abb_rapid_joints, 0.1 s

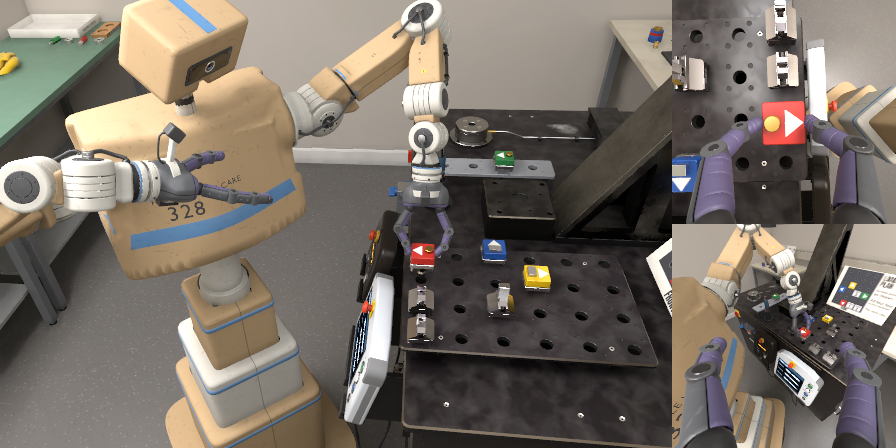R joints 107 42 -66 117 -37 33 -158, 289 -5 1324, -13 92 -37, 99 12 -6, 126, tips 0 -74 146, 0 74 147. L joints -9 120 3 136 -38 7 -160, 335 347 1032, 33 -26 -91, -61 -79 1, 42, tips 0 29 146, 0 -30 147. Torso joints 535. Base. Camera 1044 -246 1827, -69 38 -62, 51 86 -5
T_ROB_R: MoveAbsJ [107.3,42.3,-65.5,116.5,-37.1,33.3,-158.2], vmax, fine, tool0;
T_ROB_R: g_MoveTo 126.1;
T_ROB_R: Set_thumb [0.0,-74.4,146.1];
T_ROB_R: Set_index [0.0,73.7,146.7];
T_ROB_L: MoveAbsJ [-9.2,120.5,2.7,135.7,-37.6,7.2,-160.3], vmax, fine, tool0;
T_ROB_L: g_MoveTo 42.3;
T_ROB_L: Set_thumb [0.0,29.3,145.8];
T_ROB_L: Set_index [0.0,-29.6,146.6];
Set_torso [535.3];
Set_base [0.0,0.0,0.0];

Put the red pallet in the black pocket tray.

T_ROB_L: MoveAbsJ [-9.4,120.4,2.6,135.7,-37.6,7.0,-160.4], vmax, fine, tool0;
T_ROB_L: g_MoveTo 27.3;
T_ROB_L: Set_thumb [0.0,15.2,141.8];
T_ROB_L: Set_index [0.0,-8.0,140.1];
